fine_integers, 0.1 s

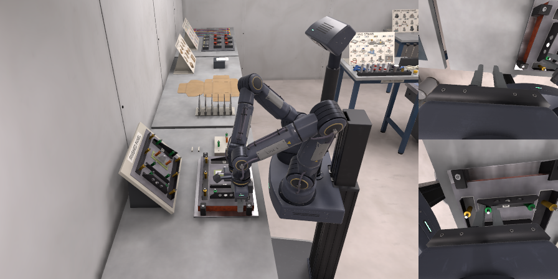R 333 118 939, 0 0 -100, 99 13 0, 15. L 299 357 1074, 0 0 -100, 13 -99 0, 22. Base. Camera 255 1279 1966, 14 -83 -54, -99 -15 -3
33279,11821,93931,20700,23616,75,1469,29933,35658,107356,-31338,-2007,31,2242,0,0,0

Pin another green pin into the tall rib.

33212,11772,93864,20703,23619,47,2970,29928,35656,107350,-31329,-2006,23,2242,-2,-13,0
